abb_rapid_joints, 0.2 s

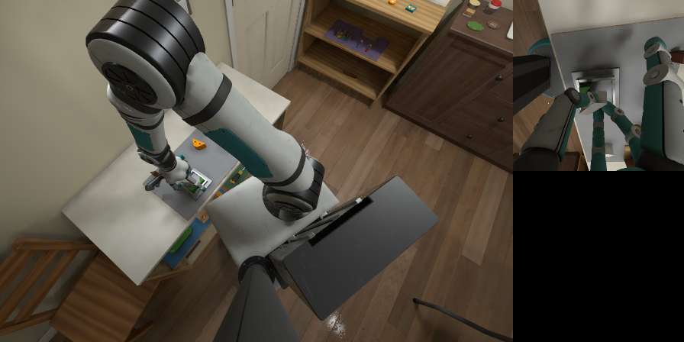R joints -38 33 126 4 23 74, 374 256 105, -4 1 -100, 77 -64 -3, 11, tips 0 -14 146, 98 -32 140, 7 11 146, -8 11 147, -89 -29 145. Torso joints 756. Camera -12 158 895, 30 -20 -93, -55 -83 0
MoveAbsJ [-38.0,32.7,125.6,4.1,23.2,73.9], vmax, fine, tool0;
g_MoveTo 11.3;
Set_thumb [0.0,-14.3,146.4];
Set_index [98.3,-32.4,140.5];
Set_middle [7.2,10.5,145.9];
Set_ring [-8.1,11.2,146.7];
Set_little [-89.4,-28.8,145.1];
Set_torso [755.5];

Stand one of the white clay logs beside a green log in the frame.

MoveAbsJ [-38.5,33.3,125.1,4.4,23.0,78.6], vmax, fine, tool0;
g_MoveTo 0.2;
Set_thumb [0.0,-4.8,141.2];
Set_index [93.3,-30.4,143.5];
Set_middle [6.0,4.7,142.9];
Set_ring [-5.6,2.5,142.6];
Set_little [-89.9,-28.7,145.3];
